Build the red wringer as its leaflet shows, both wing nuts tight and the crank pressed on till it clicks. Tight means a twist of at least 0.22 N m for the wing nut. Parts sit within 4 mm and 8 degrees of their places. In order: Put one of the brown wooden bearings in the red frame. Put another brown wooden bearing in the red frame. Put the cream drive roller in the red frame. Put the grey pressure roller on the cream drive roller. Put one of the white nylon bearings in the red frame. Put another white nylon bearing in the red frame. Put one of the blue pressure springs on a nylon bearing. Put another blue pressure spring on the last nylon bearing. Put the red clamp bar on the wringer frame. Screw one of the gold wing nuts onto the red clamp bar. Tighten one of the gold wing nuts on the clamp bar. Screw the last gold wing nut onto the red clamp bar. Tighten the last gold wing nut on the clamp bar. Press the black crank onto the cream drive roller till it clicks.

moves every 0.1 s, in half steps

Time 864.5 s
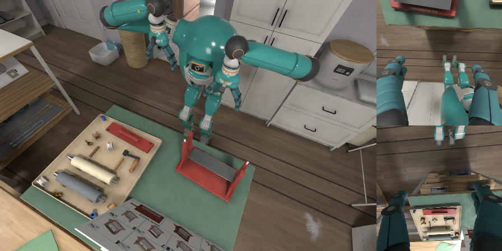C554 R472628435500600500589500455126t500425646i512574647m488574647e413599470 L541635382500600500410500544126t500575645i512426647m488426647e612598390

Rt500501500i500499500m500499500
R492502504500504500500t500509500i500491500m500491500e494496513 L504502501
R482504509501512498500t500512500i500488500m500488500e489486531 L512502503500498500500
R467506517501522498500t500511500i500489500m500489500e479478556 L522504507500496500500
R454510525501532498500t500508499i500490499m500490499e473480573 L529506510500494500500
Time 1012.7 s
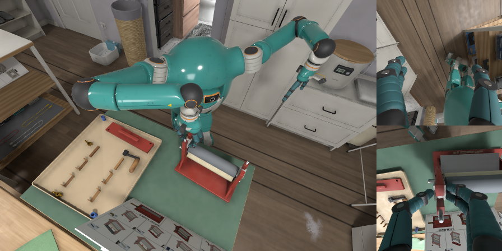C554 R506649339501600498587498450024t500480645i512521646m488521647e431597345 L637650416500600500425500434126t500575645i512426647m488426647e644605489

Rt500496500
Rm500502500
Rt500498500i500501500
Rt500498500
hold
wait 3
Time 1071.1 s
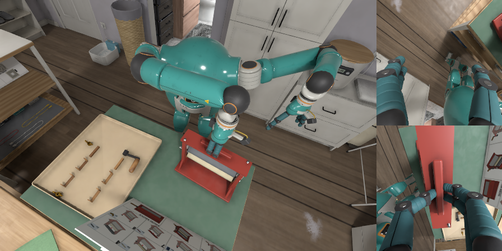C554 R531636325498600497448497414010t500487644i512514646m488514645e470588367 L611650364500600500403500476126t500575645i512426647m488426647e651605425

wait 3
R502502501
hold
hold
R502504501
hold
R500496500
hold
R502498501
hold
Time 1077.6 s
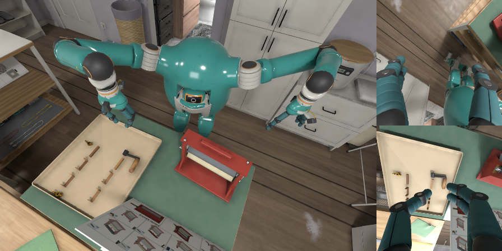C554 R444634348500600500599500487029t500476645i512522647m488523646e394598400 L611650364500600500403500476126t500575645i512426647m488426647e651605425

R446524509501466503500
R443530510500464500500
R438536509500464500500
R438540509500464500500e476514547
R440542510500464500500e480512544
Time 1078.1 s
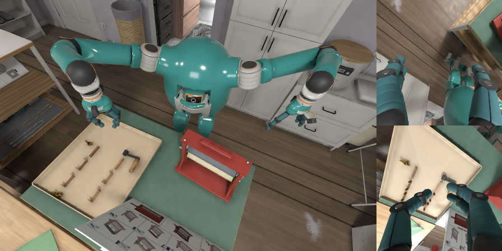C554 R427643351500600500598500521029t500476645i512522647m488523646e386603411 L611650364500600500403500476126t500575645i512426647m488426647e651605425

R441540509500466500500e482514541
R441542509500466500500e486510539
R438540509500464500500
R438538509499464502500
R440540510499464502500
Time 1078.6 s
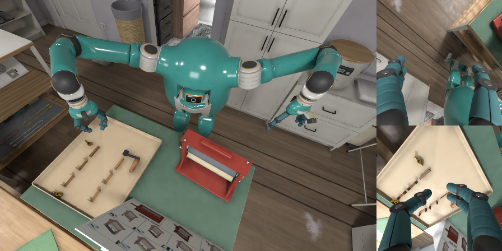C554 R411654353500600500585500552029t500476645i512522647m488523646e382606422 L611650364500600500403500476126t500575645i512426647m488426647e651605425

R441540509500464500500
R441540509502464501500
R441540509500466500500
R446544509499466502500
R454548508499464502500
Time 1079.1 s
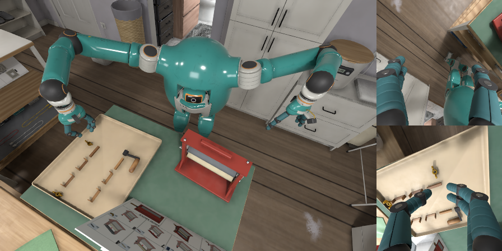C554 R395665356500600500563500577029t500476645i512522647m488523646e381608429 L611650364500600500403500476126t500575645i512426647m488426647e651605425

R468548505500466500500
R480548501500470500500
R490542501500476500500
R497532501500484500500
R502518501499492502500
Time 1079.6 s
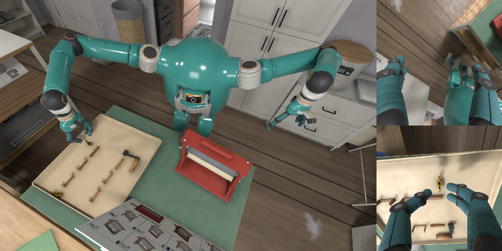C554 R389677357500600500542500591029t500476645i512522647m488523646e380610430 L611650364500600500403500476126t500575645i512426647m488426647e651605425

hold
R500500500500500500500
hold
hold
hold
R501504498
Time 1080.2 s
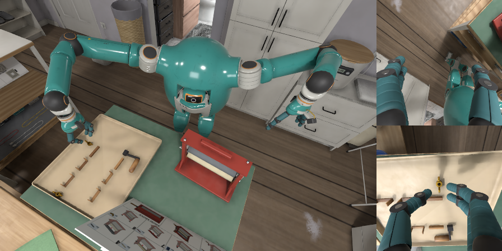C554 R389678357500600500541500591029t500476645i512522647m488523646e380610430 L611650364500600500403500476126t500575645i512426647m488426647e651605425

R501508498
R498512499
R498512499
R500512500
R500512500
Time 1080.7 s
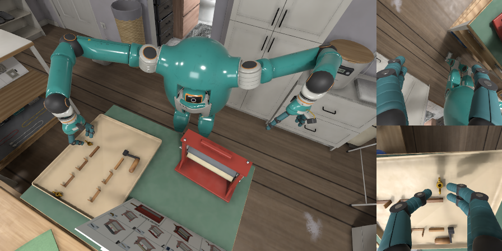C554 R389681356500600500541500591029t500476645i512522647m488523646e380611429 L611650364500600500403500476126t500575645i512426647m488426647e651605425

R501512498
R501510498
R500510500
R500512500
R500512500
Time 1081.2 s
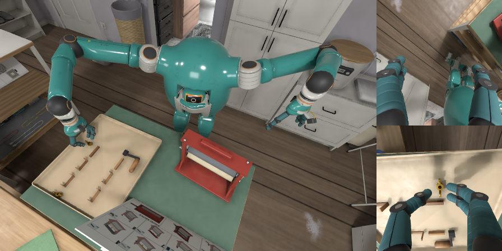C554 R390684356500600500541500591029t500476645i512522647m488523646e380612429 L611650364500600500403500476126t500575645i512426647m488426647e651605425

R498512499
R498510499
R500510500
R501512498
R501512498
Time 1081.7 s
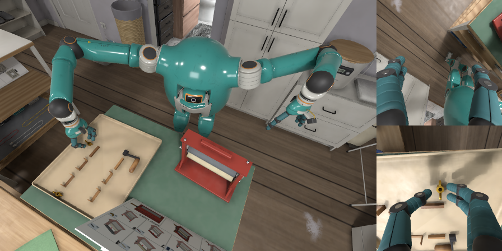C554 R390687356500600500541500591029t500476645i512522647m488523646e380613428 L611650364500600500403500476126t500575645i512426647m488426647e651605425

R500512500
R500510500
R500510500
hold
R500502500
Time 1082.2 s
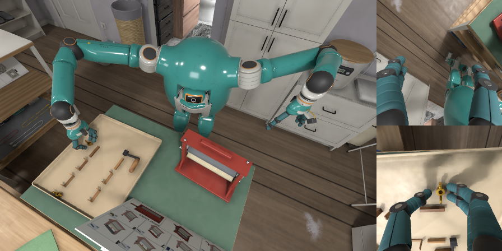C554 R389690356500600500541500591029t500476645i512522647m488523646e379614428 L611650364500600500403500476126t500575645i512426647m488426647e651605425

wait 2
Rt500505500i500495500m500496500
Rt500511500i500489500m500489500
Rm500489500
Rt500504499i500496499m500497500
Rt500503500i500497500m500498500
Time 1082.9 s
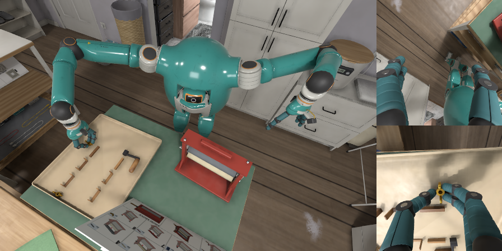C554 R390690356500600500541500591011t500486646i512514647m488513646e379614428 L611650364500600500403500476126t500575645i512426647m488426647e651605425

Rt500504499i500496499m500498500
Rt500507497i500494498m500495498
hold
Rt500506497i500494497m500496498
Rt500507497i500493497m500495498
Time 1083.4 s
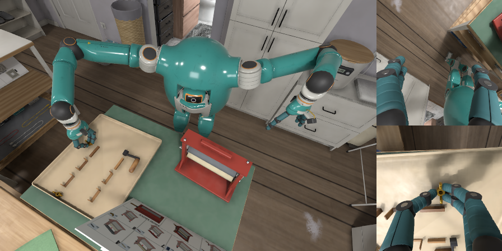C554 R390690356500600500541500591008t500488645i512513646m488512646e379614428 L611650364500600500403500476126t500575645i512426647m488426647e651605425

Rt500509497i500492497m500494498
hold
hold
hold
R500484500t500509496i500491497m500494498
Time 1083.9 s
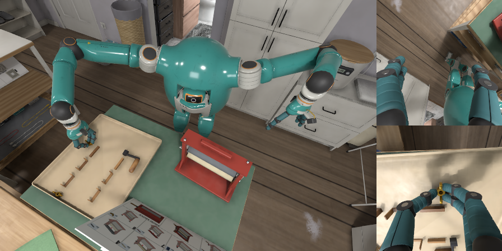C554 R389690356500600500541500591007t500488645i512512646m488512646e379614428 L611650364500600500403500476126t500575645i512426647m488426647e651605425

R500466500m500493498
R502446501t500510496i500490497
R504434501i500490496
R514432497500498500500
R526438493500494500500
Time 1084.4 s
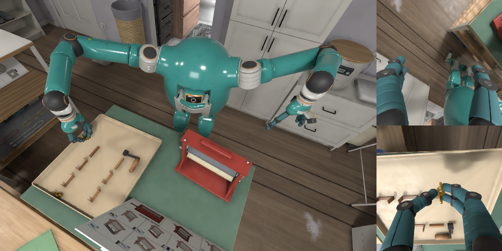C554 R391675356500600500540501592007t500488645i512512646m488512646e380610429 L611650364500600500403500476126t500575645i512426647m488426647e651605425

R540446491500490500500
R550450490500486500500
R557454490502486501500
R560456490502486501500
R561458488501484498500e509492465
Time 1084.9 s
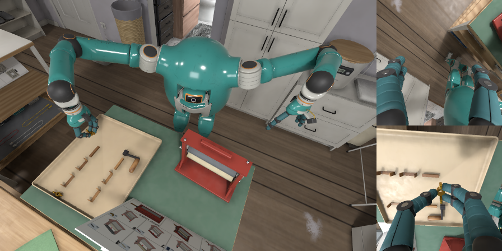C554 R405661353499600500529501596007t500488645i512512646m488512646e381609424 L611650364500600500403500476126t500575645i512426647m488426647e651605425

R561456488501484498500e511486466
R561456488500484500500e511490462
R561456488500484500500
R561456488501484498500
R561458488501486498500
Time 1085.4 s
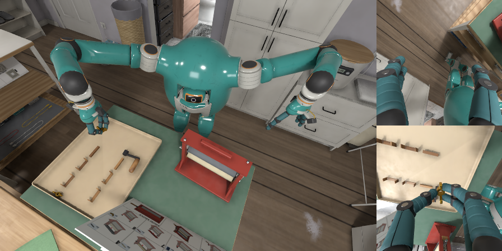C554 R422649350499600500514500599007t500488645i512512646m488512646e385606413 L611650364500600500403500476126t500575645i512426647m488426647e651605425

R561456488500486500500
R559458487500484500500
R561458488500484500500
R561458488500484500500e530480455
R561456488500484500500e534470460
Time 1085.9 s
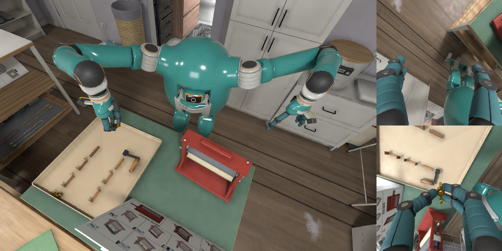C554 R438637347499600500499500600007t500488645i512512646m488512646e392603400 L611650364500600500403500476126t500575645i512426647m488426647e651605425

R560456490500486500500e535464466
R562456491500486500500e540462466
R563454489501484498500e544454470
R563462489501484498500e544456474
R564464487498484499500e546458475
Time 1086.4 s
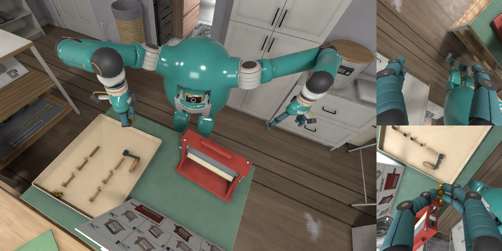C554 R455625344500600500484500599007t500488645i512512646m488512646e403591391 L611650364500600500403500476126t500575645i512426647m488426647e651605425

R565474489498484499500e545470472
R568486488500486500500e547482466
R573496489500486500500e549490463
R573504489500484500500e548494465
R572508490500484500500e549496466
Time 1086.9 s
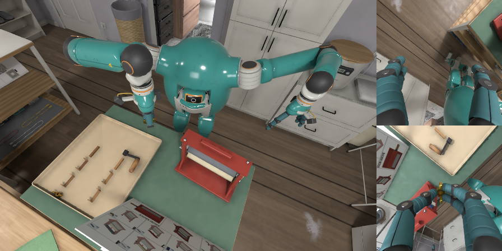C554 R475622341499600500470499595007t500488645i512512646m488512646e417586382 L611650364500600500403500476126t500575645i512426647m488426647e651605425

R576504491498484499500e553494468
R576508491498486499500e556498467
R574506490500486500500e559498470
R569506491500486500500e556498475
R560504492500488500500e551500479
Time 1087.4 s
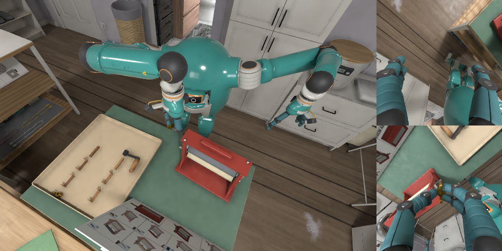C554 R495624338499600500457500590007t500488645i512512646m488512646e432585373 L611650364500600500403500476126t500575645i512426647m488426647e651605425

R547502495498490499500e538498487
R532504495498492499500
R517500497
hold
hold
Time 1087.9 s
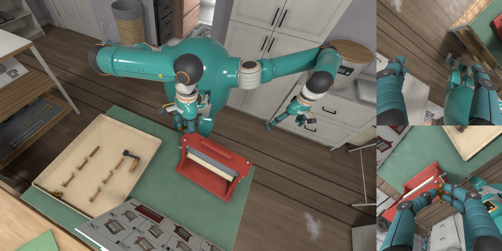C554 R503624337499600499452500588007t500488645i512512646m488512646e439585371 L611650364500600500403500476126t500575645i512426647m488426647e651605425

hold
hold
R501504498502500501500
R502506497502498501500
R502510497502496501500
R501510496503496499500
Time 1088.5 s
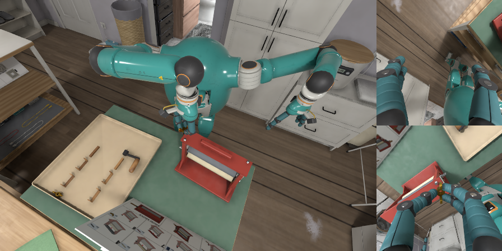C554 R503626337499600500451499587007t500488645i512512646m488512646e440586370 L611650364500600500403500476126t500575645i512426647m488426647e651605425

R502510494503496499500
R503510495502496501500
R503510495
R502510497502498501500
R502510497503496502500
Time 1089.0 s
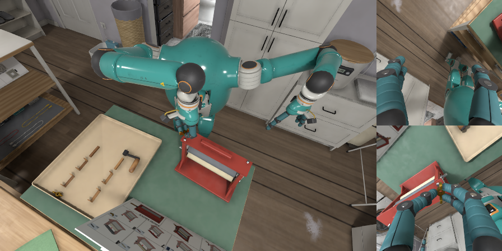C554 R503628336498600502448497585007t500488645i512512646m488512646e441588369 L611650364500600500403500476126t500575645i512426647m488426647e651605425

R502510497
R502510497502496501500
R502510497
R499510497500498500500
R501510498500496500500m500492497
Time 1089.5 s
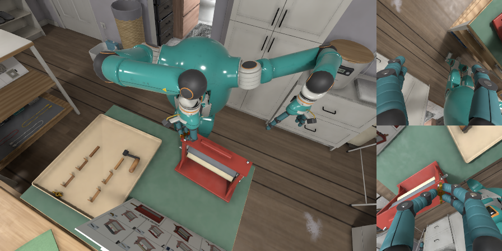C554 R504631335497600504446495584007t500488645i512512646m488512646e442589368 L611650364500600500403500476126t500575645i512426647m488426647e651605425

R500510500
R500510500500498500500
R500510500500498500500
hold
R500502500
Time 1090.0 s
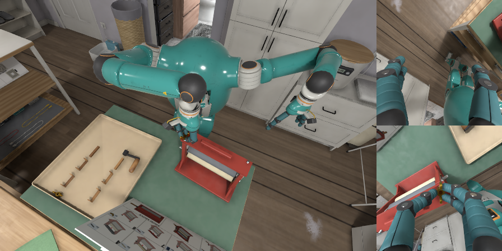C554 R504634335497600504444495582007t500488645i512512646m488511646e442591367 L611650364500600500403500476126t500575645i512426647m488426647e651605425

hold
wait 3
R501500498500498500500
hold
R501502498
hold
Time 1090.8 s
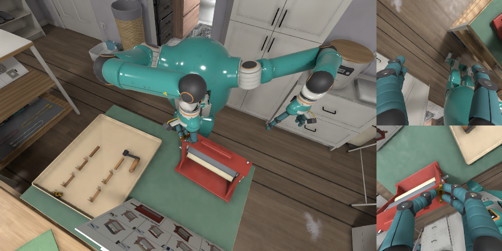C554 R504634334497600504443495582007t500488645i512512646m488511646e442591367 L611650364500600500403500476126t500575645i512426647m488426647e651605425

R500504500
hold
R500502500
R500502500
R500504500
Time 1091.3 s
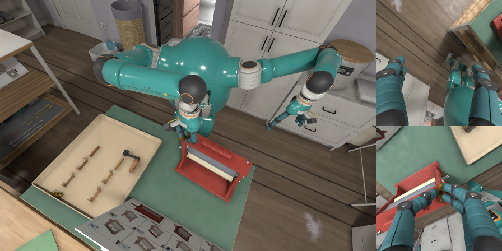C554 R504635334497600504443495582007t500488645i512512646m488511646e442591367 L611650364500600500403500476126t500575645i512426647m488426647e651605425

hold
R500502500
R500504500
hold
R500500500t500511495i500489496m500492496
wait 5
R500500500500508500500t500510496i500490496m500493497
R498502499498522499500
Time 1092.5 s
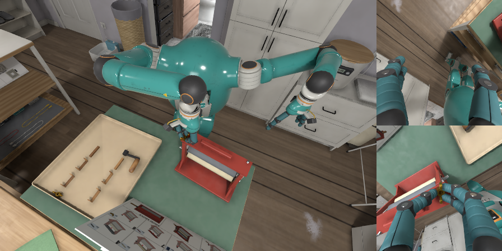C554 R504635335497600504445495583006t500488645i512512646m488511646e442592367 L611650364500600500403500476126t500575645i512426647m488426647e651605425

R498502499498534499500
R498502499500538500500
R498502499500538500500t500511495i500490496m500491497
R498502499500538500500t500513494i500489495m500490496
R498502499500538500500t500515493i500487494m500488495
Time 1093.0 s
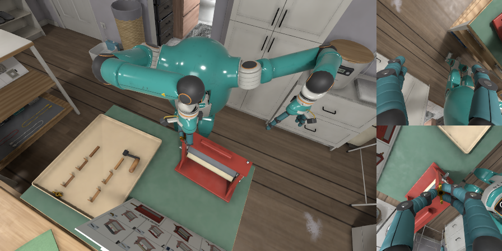C554 R504635334499600504476496597006t500488645i512511646m488512646e440591367 L611650364500600500403500476126t500575645i512426647m488426647e651605425

R498502499500538500500i500488495
R498502499500538500500
R498502499500538500500
R498502499500538500500
R498500499500538500500
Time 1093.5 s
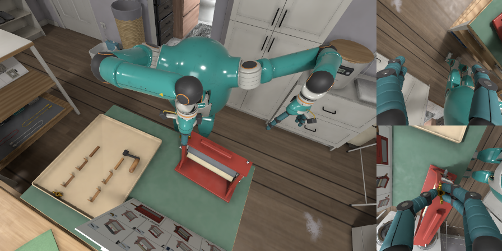C554 R504635334500600504512496599006t500488645i512511646m488512646e440590368 L611650364500600500403500476126t500575645i512426647m488426647e651605425

R498502499500538500500
R498502499500538500500t500512495i500489496m500490496
R497502501501538498500t500510496i500491497m500491497
R499502502501538498500t500512495i500490496m500490496
R500502500500538500500t500514494i500488495m500489496
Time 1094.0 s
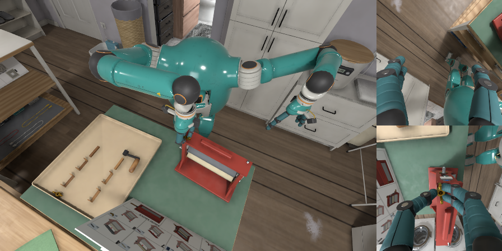C554 R504635334502600504547495588006t500488645i512511646m488512646e438589369 L611650364500600500403500476126t500575645i512426647m488426647e651605425

R500502500500538500500t500514493m500488495
R499502502500538500500
R499502502500536500500
R500502500500536500500
R499502502500538500500
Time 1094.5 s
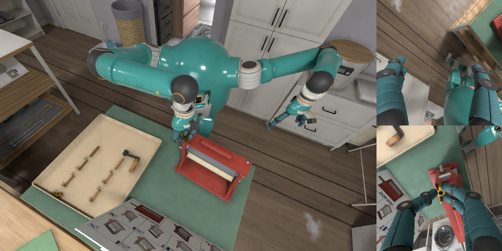C554 R503635334503600503575496566006t500488645i512511646m488512646e437588370 L611650364500600500403500476126t500575645i512426647m488426647e651605425

R499502502500538500500
R499500502502538501500
R499500502500538500500
R499502502500538500500t500512495i500489496m500489496
R499502502500538500500t500509497i500492497m500492497
